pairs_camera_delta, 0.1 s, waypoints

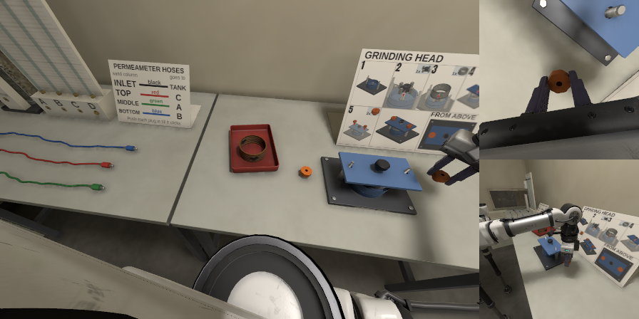R 547 43 497, 0 62 78, -65 -60 47, 32. Base. Camera 489, 0 -62 -78

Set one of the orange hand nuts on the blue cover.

position x=-2 y=-21 z=-25 rotation rx=-0.1 ry=+0.5 rz=+0.6 grip=-32 | base forward=+0 left=+0 turn_left=+0.0
